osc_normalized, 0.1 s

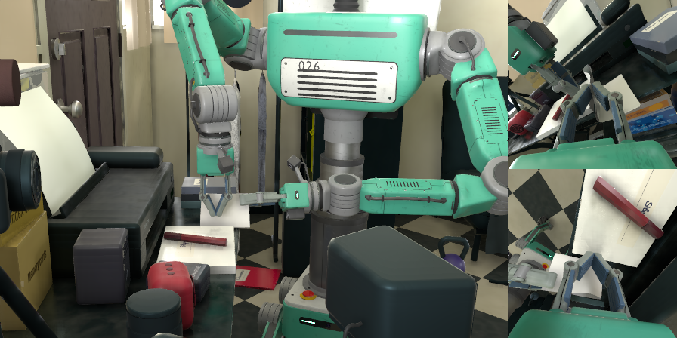R 554 -128 55, 0 0 -100, 45 -89 0, 0. L 477 -98 57, 45 -89 -4, -81 -39 -43, 3. Base. Camera 1575 359 448, -90 -36 -26, -37 93 1

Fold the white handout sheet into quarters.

[-0.027, -0.015, -0.005, 0.000, 0.000, 0.000, 1.00, -0.009, -0.004, -0.002, 0.027, -0.047, 0.000, 1.00, 0.000, 0.000, 0.000]
